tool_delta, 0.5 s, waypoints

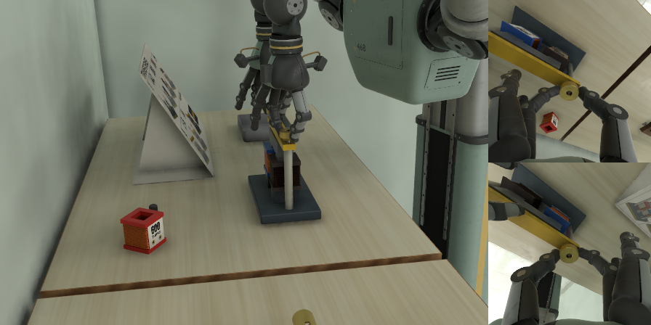R 48 334 1250, 1 100 1, -72 0 70, 23, tips 0 -22 144, 23 83 143, 0 19 146, -23 78 145. L 67 335 1077, 0 100 1, 54 1 -84, 23, tips 0 21 144, 23 -80 144, 0 -20 146, -23 -77 145. Base. Camera 517, -2 34 94, 100 5 0

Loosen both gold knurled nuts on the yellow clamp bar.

R500500500500499418503t500499500i500500500m500501500r500500500 L501500499500500418502t500501500m500499500r500500500 B500500500
